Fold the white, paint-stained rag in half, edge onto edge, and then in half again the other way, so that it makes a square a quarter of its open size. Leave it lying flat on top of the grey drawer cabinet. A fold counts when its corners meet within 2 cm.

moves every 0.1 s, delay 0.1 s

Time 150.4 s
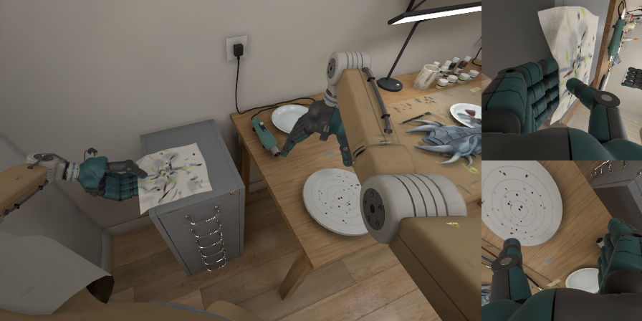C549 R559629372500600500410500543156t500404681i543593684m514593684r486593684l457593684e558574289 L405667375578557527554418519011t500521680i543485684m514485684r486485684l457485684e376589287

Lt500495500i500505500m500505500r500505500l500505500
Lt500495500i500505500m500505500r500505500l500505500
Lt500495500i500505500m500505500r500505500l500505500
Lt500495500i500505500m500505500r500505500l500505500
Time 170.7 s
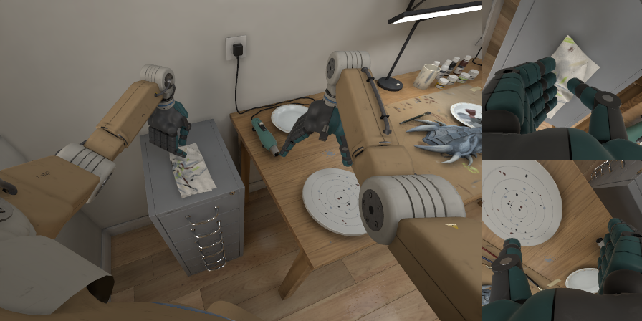C549 R558629372500600500410500543156t500404681i543593684m514593684r486593684l457593684e557575289 L438652403500600500548500588020t500524680i543479684m514479684r486479684l457479684e415593323

L494499500
hold
hold
hold
L501499501500505500500t500505500i500495500m500495500r500495500l500495500
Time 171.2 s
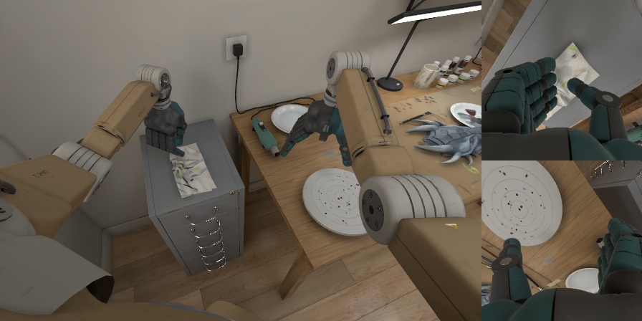C549 R558629372500600500410500543156t500404681i543593684m514593684r486593684l457593684e557575289 L437652404500600500544500590020t500524680i543479684m514479684r486479684l457479684e414592323

L501500505500510500500t500511500i500489500m500489500r500489500l500489500
L502501508500513501500t500516500i500484500m500484500r500484500l500484500
L502502508500515501500t500518500i500483500m500483500r500483500l500483500
L502502509500516501500
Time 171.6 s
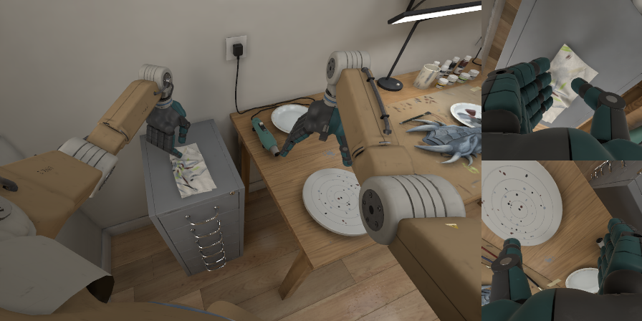C549 R558629372500600500410500543156t500404681i543593684m514593684r486593684l457593684e557575289 L437654407499600500560501580048t500537681i543464684m514464684r486464684l457464684e418591326

L502503509500516500500
L503503508500515500500
L503503508501515501500
L503505508501516501500
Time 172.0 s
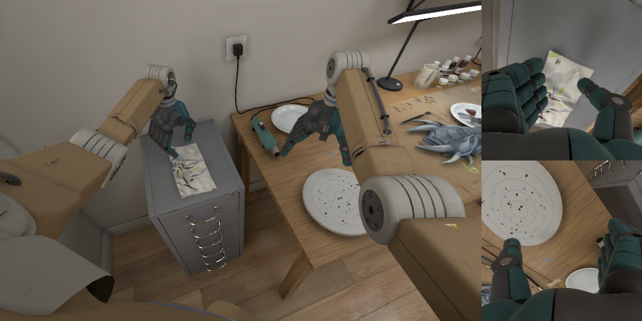C549 R558629372500600500410500543156t500404681i543593684m514593684r486593684l457593684e557575289 L438656412499600499578501563062t500545681i543458684m514458684r486458684l457458684e423588330

L502509508500514501500
L501514505500509500500
L499517501501504500500
L499514498
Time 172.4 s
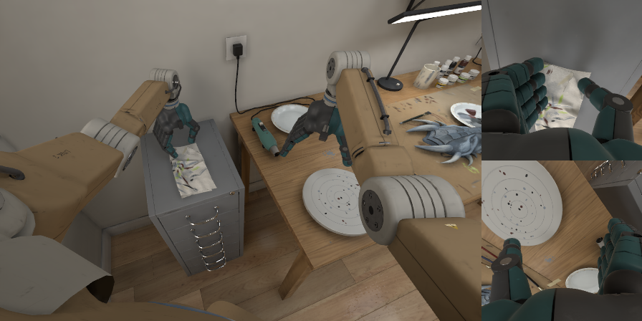C549 R558629372500600500410500543156t500404681i543593684m514593684r486593684l457593684e557575288 L438663415499600499586502550062t500545681i543458684m514458684r486458684l457458684e429585333

L501507497
L502501497
hold
hold
